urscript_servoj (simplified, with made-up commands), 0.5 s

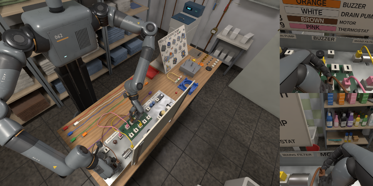R joints 51 59 -83 66 -59 14 -161, 655 -220 64, 3 60 -80, 95 -27 -16, 3, tips 16 32 123, 25 59 125, 6 45 63, -14 43 56. L joints 69 49 -96 97 -153 35 -45, 544 23 59, 6 -61 -79, -94 -31 17, 1, tips 13 -33 123, 24 -57 125, 6 -45 63, -14 -43 57. Torso joints 797. Base. Camera 791 -278 858, -36 49 -79, 75 66 8
right: servoj([0.8840, 1.0373, -1.4490, 1.1543, -1.0219, 0.2457, -2.8117])
right: rq_move(248)
right: set_thumb([0.016, 0.032, 0.123])
right: set_index([0.025, 0.059, 0.125])
right: set_middle([0.006, 0.045, 0.063])
right: set_ring([-0.014, 0.043, 0.056])
left: servoj([1.1995, 0.8589, -1.6739, 1.6961, -2.6689, 0.6074, -0.7823])
left: rq_move(251)
left: set_thumb([0.013, -0.033, 0.123])
left: set_index([0.024, -0.057, 0.125])
left: set_middle([0.006, -0.045, 0.063])
left: set_ring([-0.014, -0.043, 0.057])
set_torso([0.797])
set_base([0.000, 0.000, 0.0000])

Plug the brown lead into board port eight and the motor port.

right: servoj([0.8648, 1.0139, -1.4298, 1.1238, -1.0116, 0.2510, -2.8407])
right: rq_move(255)
right: set_thumb([0.019, 0.045, 0.120])
right: set_index([0.024, 0.047, 0.121])
left: servoj([1.1992, 0.8520, -1.6773, 1.6847, -2.6650, 0.6038, -0.7858])
left: rq_move(254)
left: set_thumb([0.019, -0.054, 0.116])
left: set_index([0.022, -0.037, 0.116])
left: set_ring([-0.013, -0.042, 0.057])
set_base([0.000, 0.000, -0.0001])
